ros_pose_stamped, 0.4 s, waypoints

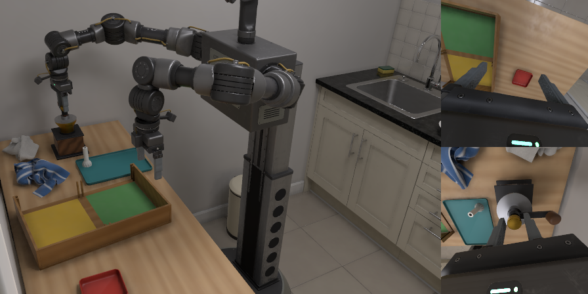R 595 -542 213, 0 0 -100, 14 -99 0, 38. L 539 233 326, 0 0 -100, 0 100 0, 110. Base. Camera 969 1256 1010, -48 -73 -49, -85 53 5
right_pose: {position: {x: 0.5951, y: -0.5419, z: 0.2130}, orientation: {x: -0.998, y: -0.069, z: -0.001, w: 0.000}}
right_gripper: {position: 0.0383}
left_pose: {position: {x: 0.5386, y: 0.2326, z: 0.3263}, orientation: {x: 0.000, y: -1.000, z: 0.000, w: 0.000}}
left_gripper: {position: 0.1100}
base: {forward: 0.0000, left: 0.0000, turn_left: 0.000}

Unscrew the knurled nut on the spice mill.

right_pose: {position: {x: 0.5951, y: -0.5419, z: 0.2130}, orientation: {x: -0.905, y: 0.426, z: -0.001, w: 0.000}}
left_pose: {position: {x: 0.5385, y: 0.2323, z: 0.3261}, orientation: {x: 0.000, y: -1.000, z: 0.000, w: 0.000}}
base: {forward: -0.0004, left: 0.0000, turn_left: 0.000}
